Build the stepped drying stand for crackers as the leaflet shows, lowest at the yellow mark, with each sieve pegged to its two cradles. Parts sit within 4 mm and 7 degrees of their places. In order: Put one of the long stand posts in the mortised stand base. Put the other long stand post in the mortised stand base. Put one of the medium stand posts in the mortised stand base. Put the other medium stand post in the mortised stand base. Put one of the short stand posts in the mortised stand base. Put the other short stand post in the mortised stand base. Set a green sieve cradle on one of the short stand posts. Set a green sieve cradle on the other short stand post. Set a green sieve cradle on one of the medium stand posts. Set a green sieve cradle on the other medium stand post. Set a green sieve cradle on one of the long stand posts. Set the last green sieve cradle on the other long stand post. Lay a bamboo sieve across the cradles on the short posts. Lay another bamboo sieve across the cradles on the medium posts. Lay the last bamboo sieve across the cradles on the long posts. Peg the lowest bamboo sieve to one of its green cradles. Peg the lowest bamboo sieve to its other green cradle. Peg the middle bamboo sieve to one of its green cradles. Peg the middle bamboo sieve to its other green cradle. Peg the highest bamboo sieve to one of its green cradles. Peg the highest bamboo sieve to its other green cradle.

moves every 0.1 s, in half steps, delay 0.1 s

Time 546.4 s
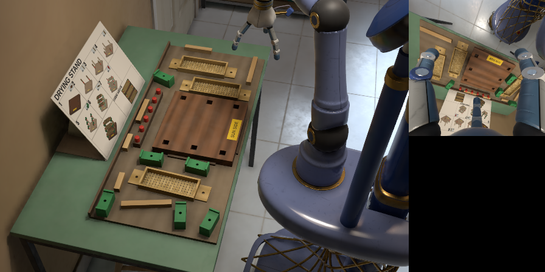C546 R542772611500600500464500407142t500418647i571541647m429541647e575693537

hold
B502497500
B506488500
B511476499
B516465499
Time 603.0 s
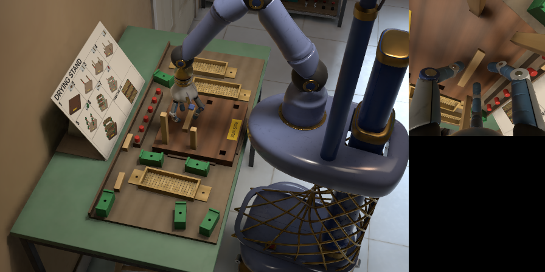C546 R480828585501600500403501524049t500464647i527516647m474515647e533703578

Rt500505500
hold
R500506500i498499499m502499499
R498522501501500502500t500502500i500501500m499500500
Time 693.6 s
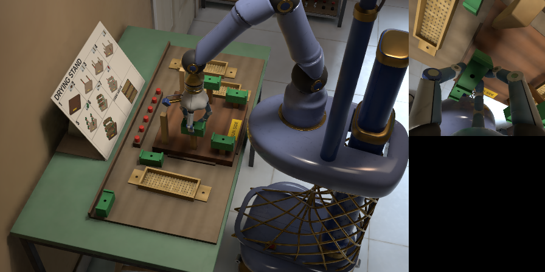C546 R488815561499600493525507597033t500469646i515515643m485515643e548696565

Rt500492500i518506503m482506503
Rt500495500i510502501m490502501
Rt500499500i504499500m496500500
Ri500499500m499499500
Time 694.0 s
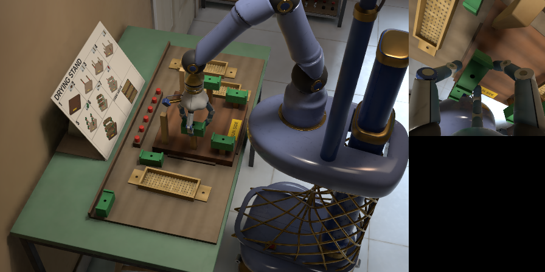C546 R488816561499600493525507597062t500461646i534520647m467520647e548696565

R500494500
R501476502m500499500
R497454500
R484434494
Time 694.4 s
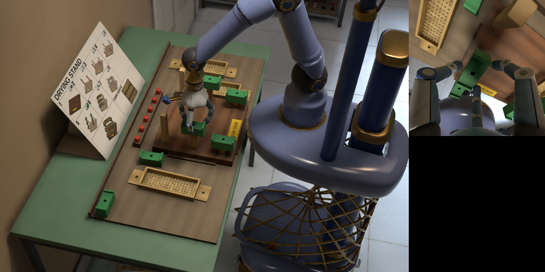C546 R488812561499600493525507597062t500461646i534520647m466519647e550696566

R464426491503498500500t500502500i498499500m502499500
R438446485t500503500i495497499m505497499
R416474479503498498500t500502500i498499500m502499500
R405504474503498498500t500504499i495497499m506497499
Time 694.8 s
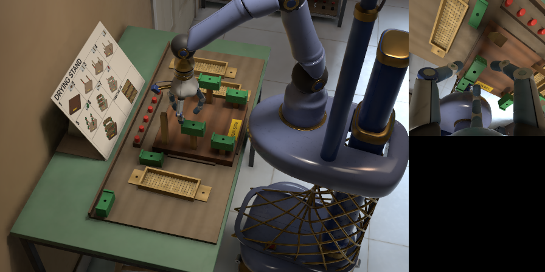C546 R478799559499600495524505597056t500463646i531518646m469518647e552695566

R408526474503498500500t500500501i501500500m499501500
R422550480t500499500m499501500
R434570483501498502500
R452586488504498502500
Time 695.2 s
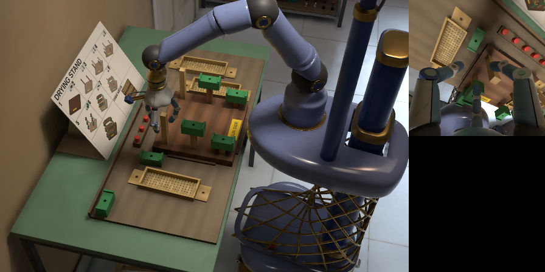C546 R460807554500600497522503597055t500464647i531517646m469518646e534705560

R467594492504498502500
R481586494
R489576498501498502500
R496560501
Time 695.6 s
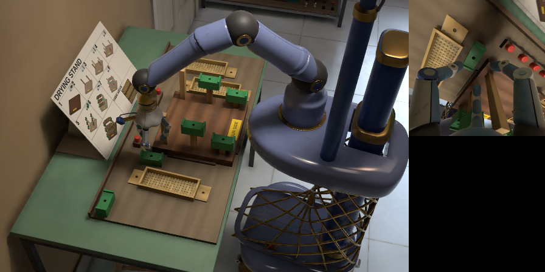C546 R453825552501600499521500598056t500463646i531518646m469518646e521716555

R500544500
R500524500
R500506500
hold
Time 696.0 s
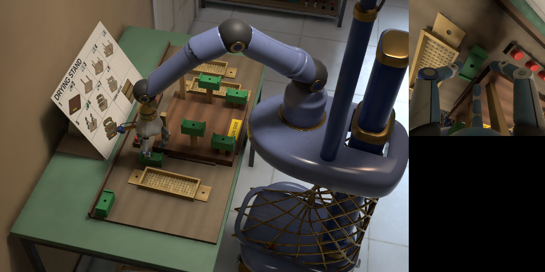C546 R453834552500600500520500598056t500463646i531518646m469518646e517721554

hold
R500500500
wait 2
R500514500
R500526500503500500500
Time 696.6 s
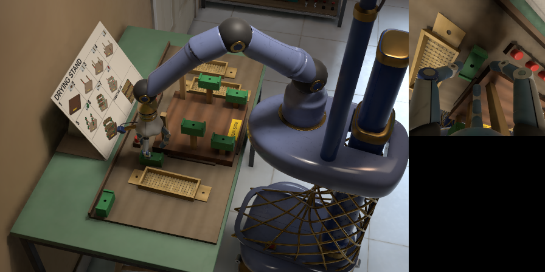C546 R453834552500600500520500598056t500463646i531518646m469518646e517720554

R499528498
R499526498t500502500i498499500m502499500
R500522500t500508500i493497500m507496500
R500514500t500511500i490495500m510494500
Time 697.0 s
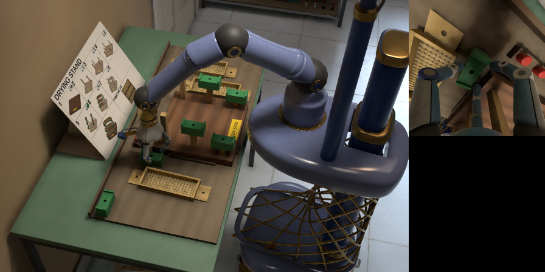C546 R453840552500600501520499598055t500464646i531517646m470518646e515724553

Rt500499500i490495500m510494500
R501502502t500502499i499499499m501499499
Rt500508497i496495497m505495497
Rt500516495i493493495m508493495
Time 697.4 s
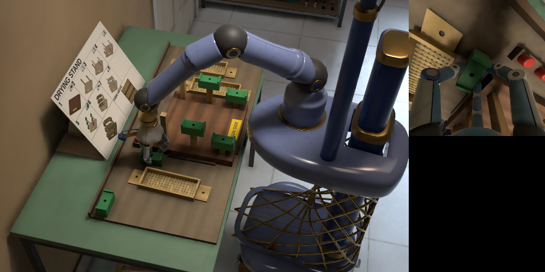C546 R453841552500600501520499598042t500467647i523515646m477514646e514725553

Rt500516495i490491495m511491494
Rt500516495i490490496m510490495
Ri494490497m506489497
Rt500515495i493492496m507492496
